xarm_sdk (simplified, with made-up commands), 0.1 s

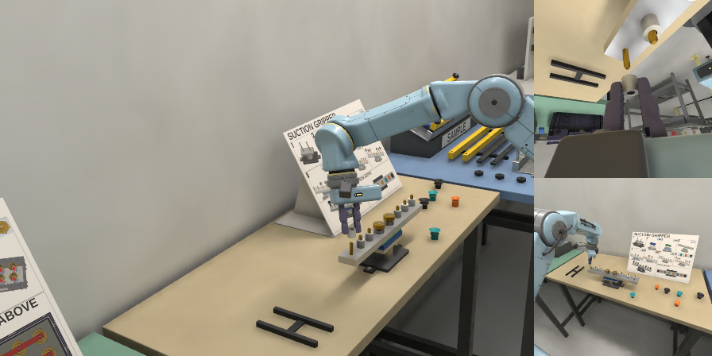R 628 150 144, -24 24 -94, -71 -71 0, 16. Base. Camera 28 1241 715, 56 -76 -34, -81 -58 -5
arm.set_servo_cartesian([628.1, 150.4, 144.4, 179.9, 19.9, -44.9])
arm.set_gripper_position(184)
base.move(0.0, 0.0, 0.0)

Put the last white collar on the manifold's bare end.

arm.set_servo_cartesian([629.1, 150.3, 141.9, 179.9, 19.9, -44.9])
arm.set_gripper_position(2)
